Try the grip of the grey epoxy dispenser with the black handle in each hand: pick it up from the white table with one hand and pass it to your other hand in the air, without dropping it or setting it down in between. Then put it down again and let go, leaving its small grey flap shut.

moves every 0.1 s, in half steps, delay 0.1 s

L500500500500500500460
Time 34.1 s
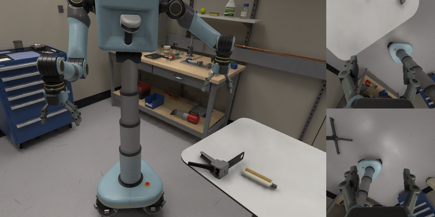C528 R406614424499600500401499488104e397583499 L566597487500600501401500488104e585557562

L496504494496508500460
L492512485489520499460
L483520475482534496460
R499498502 L477526465477544492468
L473528459475550488500
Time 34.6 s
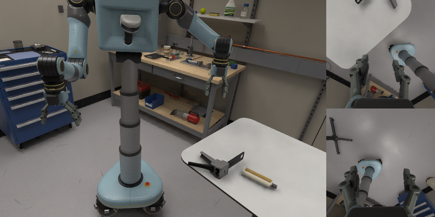C528 R406614424499600500401499488104e397583499 L565600484501600494400501501063e583560563

L471530458474552484500
L469530457476552480500
L468530459480550477500
L468528459483548475500
L469526462485548471500
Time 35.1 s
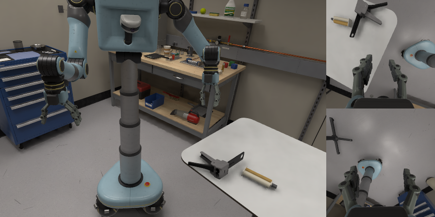C528 R406614424499600500401499488104e397583499 L557608472507595471414521547045e569576563

L469526462487546470500
L470526464488546468500
L473526463492544465500
L475526464494544464500
L475524464495544463500
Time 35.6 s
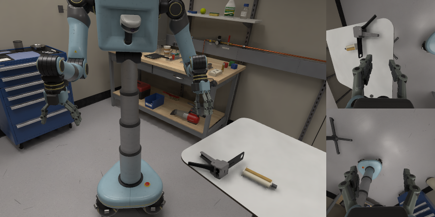C528 R406613424499600500401499488104e397583499 L549616463517589457449545573045e546591561

L477526465498544462500
L478526468499544460500
L478526466501544459500
L482524467504544458500
L484524468504542458500
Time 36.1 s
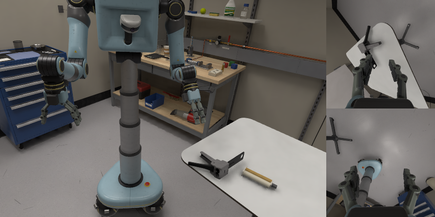C528 R406614424499600500401499488104e397583499 L544622453527581448499554584045e524597559

L487524470506542459500
L489526471509542458500
L492524470509542458500
L496526471509540458500
L500524471511540457500
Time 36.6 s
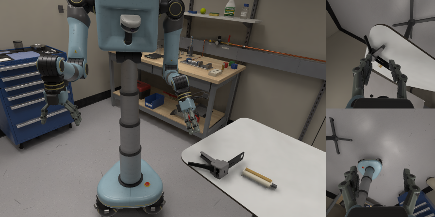C528 R405614424499600500401499488104e397583499 L541629445535573442548539579045e512598557

L502526472511540457500
L505524476512538459500
L507522479511534463500
L507516481508528468500
L507514485507522475500
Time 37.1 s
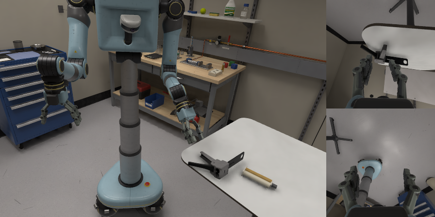C528 R406614424499600500401499488104e397583499 L542636439540566437580508560045e510598554

L504508491505514485500
hold
L500500500501502498500
hold
L499500502
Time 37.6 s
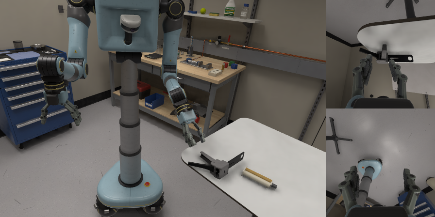C528 R406614424499600500401499488104e397583499 L543637437541564435585498553045e510598553

L505508504
L514522509
L521532503500502500500
L520534490
L516530479
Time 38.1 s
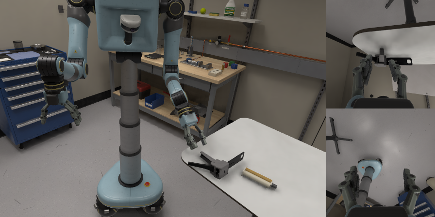C528 R406614424499600500401499488104e397583499 L546642438541564435585498552045e513598553

L514526480
L511518485
L508512488
L505506494
L501504498
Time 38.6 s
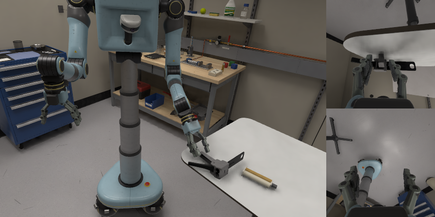C528 R406614424499600500401499488104e397583499 L549648433541564435586498552045e516597548

L500500500
hold
L500498500499500502460
L500500500499500502460
L500500500500500500460
L499498502500500500469
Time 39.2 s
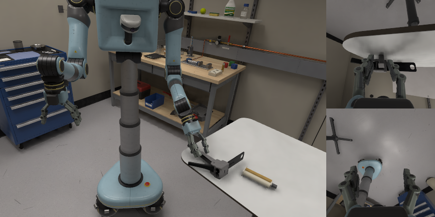C528 R406614424499600500401499488104e397583499 L549648433540564435586499552037e516597547

L499498502
hold
hold
L500488500
L500470500
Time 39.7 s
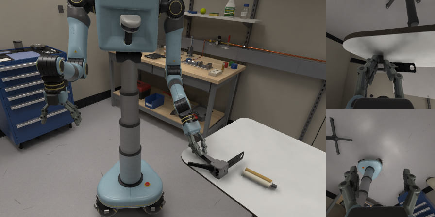C528 R406614424499600500401499488104e397583499 L549648433540565435585499552016e516597548

L500448500
L499434502
L500444500
L500472500
hold
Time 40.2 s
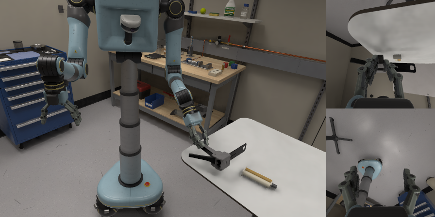C528 R406614424499600500401499488104e397583499 L549636433540565435586499552016e516597549

hold
R501500503500500500460 L499498502500498500500
R506498507497502497460 L492488503500490509500
R512496512495504491460 L486478502502480519500
R516492518493508486460 L477466502504470530500
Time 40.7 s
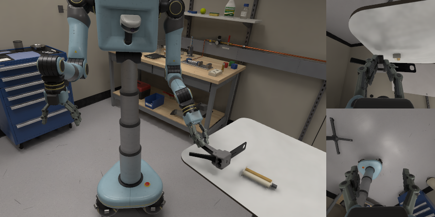C528 R406614425500600499401500489097e397584499 L548635433540566436584501554016e516597548

R518488524492510483460 L471458502505462537500
R520484527491510482500 L466452502507460543500
R522482528492508483500 L464450501507460543500
R523482531492508483500 L462450502507458543500
R522480532493510481500 L457454502507458541500
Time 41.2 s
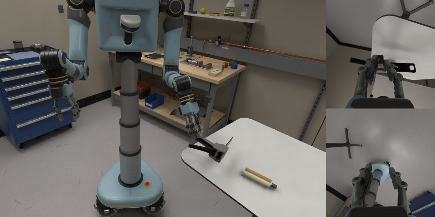C528 R411610431514599491401513496045e395588507 L541625434534581452559522578016e512595538

R522480532493510481500 L455454501507460541500
R523482531495510482500 L453456500505460542500
R527482532495508482500 L453460500507458543500
R527482532496508480500 L453466502507458543500
R527484532496508480500 L451468501507460543500
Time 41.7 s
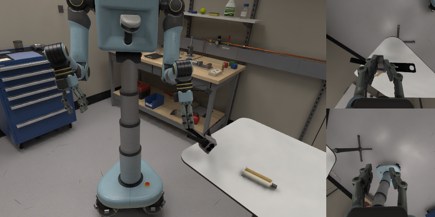C528 R417606439527595483404528503045e393593516 L529614434516593467515531594016e511591525

R525484531496508480500 L448472502507460543500
R528484531499508479500 L447476500507458543500
R528486531499508479500 L447482500507458543500
R529488529499508479500 L447486500506460545500
R528488526499508478500 L447490500506460545500
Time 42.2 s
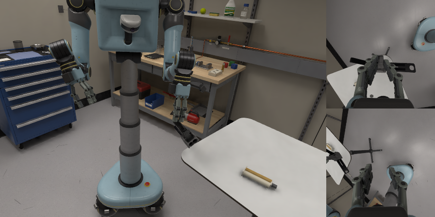C528 R424602447542588478411545509045e392595525 L516607434491596474469522593016e513587519

R527490523499508478500 L447492500507458543500
R526492521500508480500 L445496499507458543500
R525494518500508480500 L445498499507460543500
R524494515501510478500 L447500500506460545500
R521496512499510479500 L447500500506458545500
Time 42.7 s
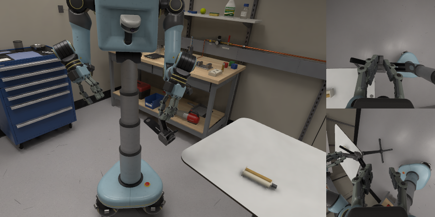C528 R431599452554580474420559514045e391597534 L504606434468590472436502577016e513588521

R518496508499510479500 L447500500507458543500
R517500506500512480500 L448498498507458543500
R513500501499514482500 L451496497505460542500
R512502499499512484500 L457494498504464539500
R508502497497510488500 L462490500505468533500
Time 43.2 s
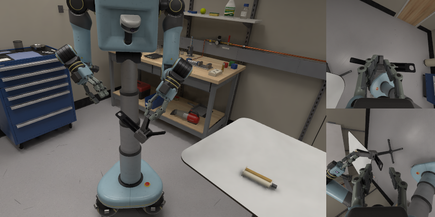C528 R436599454565568467435573522045e390598542 L489606433447574459417466545016e510592529

R503502497498510490500 L471490500505474527500
R502502496499508493500 L478492499504482520500
L489494499501490512500
hold
hold
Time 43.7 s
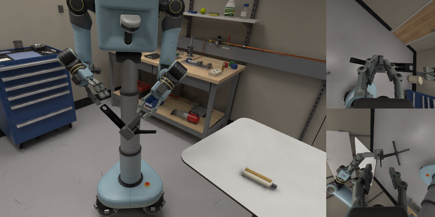C528 R437600453568563461443578526045e389598546 L482604433442564450419448527016e505594535

hold
R509512486498500499500
R520524472
R528530464
R526528468
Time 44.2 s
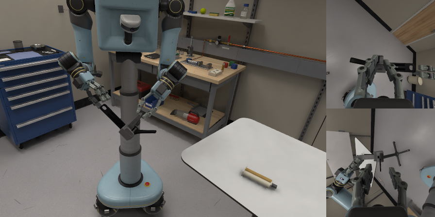C528 R440603449568562461443578525045e392598545 L482604433442564449419448527016e505594535

R520522476
R513514486
R505506494
hold
hold
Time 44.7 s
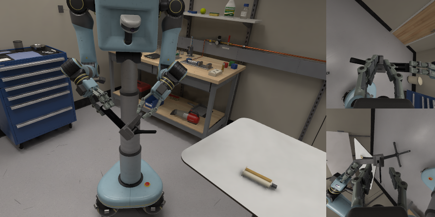C528 R444607445568562461443578525045e398598542 L482604433442564449419448527016e505594535

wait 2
R500500500500500500460
R500500500500500500460
R500500500500500500460
R499498502498500499466
hold
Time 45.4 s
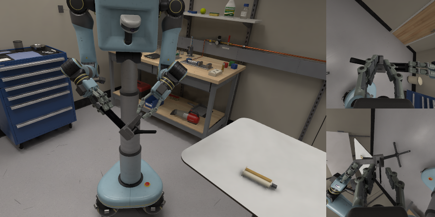C528 R444607444568562461443578525021e398598542 L482604433442564449419448527016e506594535

R502500501500500500500
R500500500
hold
L499498502499500502500
L499498502
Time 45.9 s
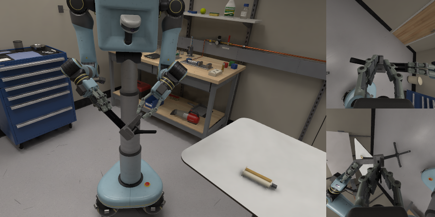C528 R444607444568562461443578525003e398598542 L482604432442564450419448527016e505594535

hold
hold
L500498500500500500529
hold
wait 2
R502498501
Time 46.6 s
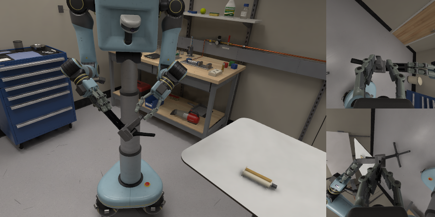C528 R444607444568562461443578525003e398598542 L482604432442564449419448527038e505594535

hold
L506494507
L517484517
L527472528
L537464535
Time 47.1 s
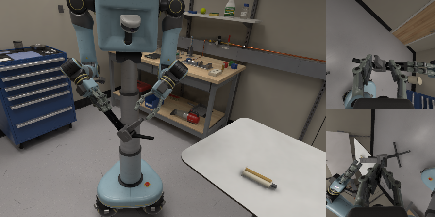C528 R444607444568562461443578525003e398598542 L483603433442564449419448527045e507594536

L531470532
L517484517
hold
L498498499
hold
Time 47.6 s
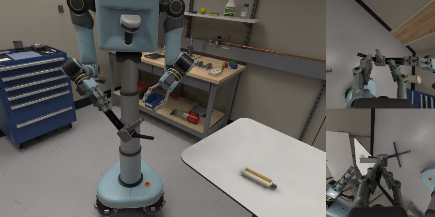C528 R444607445568562461443578525003e398598542 L490597440442564449419448526045e514595539

R504496500504500495500 L517486501
R513494495509502491500 L544466500
R525488489517502486500 L567446498
R537484486524504480500 L579432495
R545478483531504475500 L581424491
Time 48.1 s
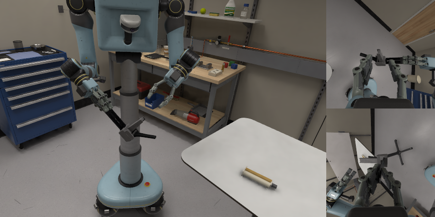C528 R445607444570561463446579529003e399598539 L495592439442564449419448527045e525594537

R552474482538504471500 L578420488
R555468481542504471500 L577420487
R557464482547504471500 L576418484
R559460483548502474500 L576418484
R559458483548500474500 L576418484
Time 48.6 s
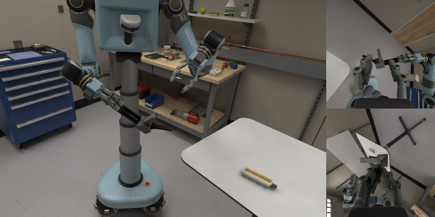C528 R460600439583552481468573560003e404594525 L517570436442564450419448526045e552580529

R556456484547498475500 L575418486
R555454486548496478500 L575418486
R554450488549496479500 L570422486
R554448488550494482500 L563430487
R552446489551492484500 L553444489
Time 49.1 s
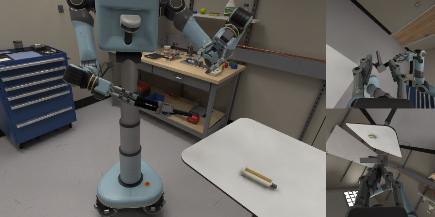C528 R475588434593537503479546586003e411587509 L537549432442564450419447527045e568563522

R551444490551490486500 L541458493
R548446491547490489500 L526472497
R543450493544490492500
R533456495536492494500
R523466498527494495500
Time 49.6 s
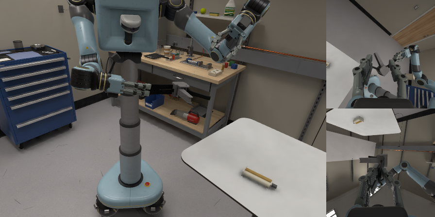C528 R488575432595520524474508596003e417576495 L547540430442564450419447527045e572555518

R514478498517496497500
R506490501
hold
R499498502501500498500
hold
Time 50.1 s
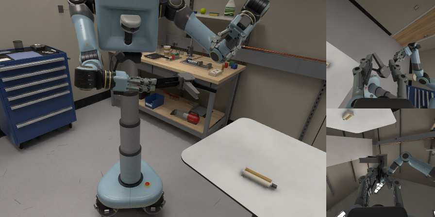C528 R492570431594515530470495595003e419571491 L546540430442564449419448527045e572556518

hold
R499502502 L500500500
R499508502e500508500 L500506500e499508497
R499518502e500518500 L499518502e499518497
R500528500e500530500 L499528502e499530497
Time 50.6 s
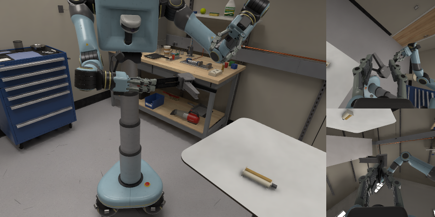C528 R492571431594514530470495595003e419572491 L546540430442564449419448527045e572556518

R500536500e500538500 L500536500e499538497
R500544500e500544500 L500544500e500544500
R499552502e498546499 L499552502e500548504
R497554501e497546501 L499554502e500548504
R499546502e500544500 L499548502e499546502
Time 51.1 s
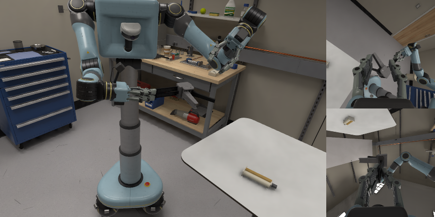C528 R492581431594514530470495595003e418582491 L546551430442564449419448527045e572566518

R499542502e500544500 L499542502e500544500
R499542502e500544500 L499542502e501542498
R499540502e500544500 L499540502e499542497
R500540500e501544498 L499542502e499542497
R500542500e501544498 L499544502e501544498
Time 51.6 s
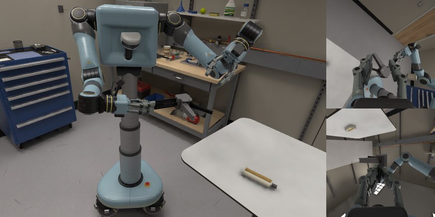C528 R492594431594514530470495595003e418593491 L546563430442564449419448527045e572578519

R499542502e500544500 L500544500e501544498
R499542502e500544500 L500542500e501542498
R499542502e500544500 L499540502e501542498
R500542500e500544500 L499544502e501544498
R500540500e500544500 L499542502e501542498
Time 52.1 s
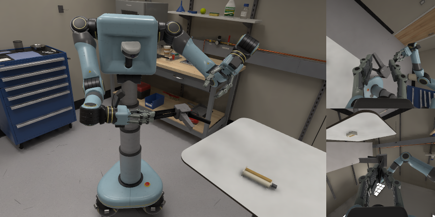C528 R492604431594514530470495595003e418605491 L546573430442564449419448527045e572589519

R499540502e500544500 L499542502e501542498
R499542502e500544500 L499540502e501542498
R499542502e500544500 L499542502e501542498
R500540500e500544500 L500540500e501542498
R500540500e500544500 L500542500e501542498
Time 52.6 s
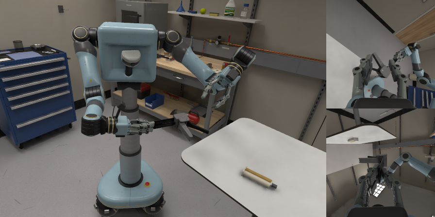C528 R492616431594514530470495595003e419616491 L546586430442564450419448527045e572600519

R499542502e500546500 L499542502e501542498
R499542502e500546500 L499542502e503542499
R499540502e500546500 L499540502e501542498
R499538502e501544498 L499538502e502540496
R499532502e501544498 L499532502e503538495
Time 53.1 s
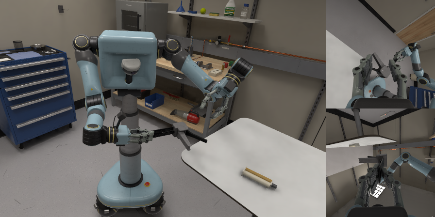C528 R492627431594514530470495595003e419628491 L546597430442564450419448526045e573612519

R499522502e503538499 L499524502e502532492
R500512500e501524498 L499512502e501520494
hold
hold
hold
